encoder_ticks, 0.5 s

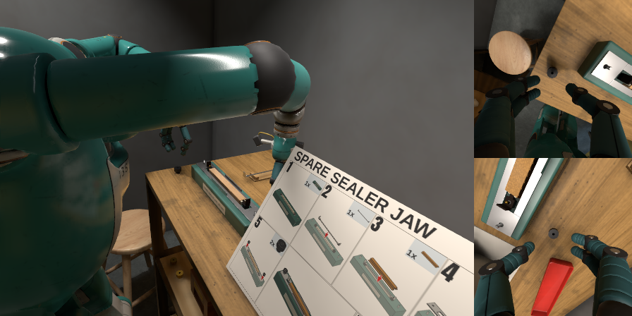R joints 103 27 -98 68 107 -71 10, 524 -14 98, 1 0 -100, 68 74 1, 57, tips 0 -38 145, 12 36 146, -12 36 146. L joints 52 89 -53 136 -95 80 7, 299 303 93, 0 0 -100, 59 -80 0, 39, tips 0 29 146, 12 -28 146, -12 -27 147. Torso joints 487. Base. Camera 185 -606 486, 31 85 -42, 95 -32 5
3220,2353,932,2819,3269,1238,2165,57,0,-38,145,12,36,146,-12,36,146,2638,3056,1442,3591,962,2956,2131,39,0,29,146,12,-28,146,-12,-27,147,487,0,0,2048

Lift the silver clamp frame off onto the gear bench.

3310,2334,908,3001,3294,1285,2677,57,0,-39,145,12,36,146,-12,37,146,2675,3081,1476,3599,1028,2986,2125,40,0,29,145,12,-28,146,-12,-28,146,486,0,0,2048
